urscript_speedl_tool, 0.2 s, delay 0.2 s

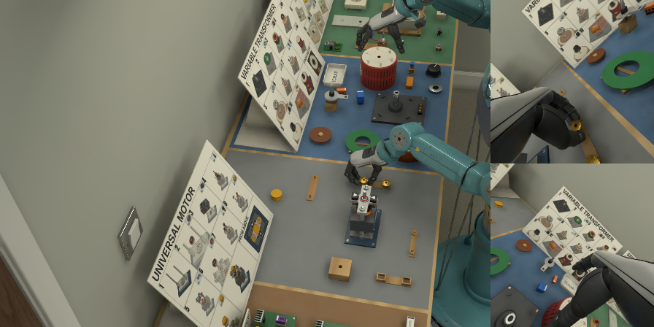R 271 1231 1597, 0 100 0, -97 0 26, 96, tips 15 -12 123, 21 106 124, 4 106 125. L 187 1411 1258, 0 100 0, 97 0 -25, 20, tips 15 -28 125, 23 -63 125, 6 -63 126. Base. Camera 2280, -7 72 69, 100 10 0

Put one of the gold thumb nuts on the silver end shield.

speedl(in_tool([0.000, 0.000, 0.000, 0.00, 0.00, 0.00]), a=5) # right
rq_move(0) # right
set_thumb([0.000, 0.000, 0.000]) # right
set_index([0.000, 0.000, 0.000]) # right
set_middle([0.000, 0.000, 0.000]) # right
speedl(in_tool([0.001, 0.000, -0.051, 0.00, 0.00, 0.00]), a=5) # left
rq_move(249) # left
set_thumb([0.004, -0.029, -0.010]) # left
set_index([0.000, 0.010, -0.005]) # left
set_middle([0.001, 0.012, -0.006]) # left
set_base([0.000, 0.000, 0.00])
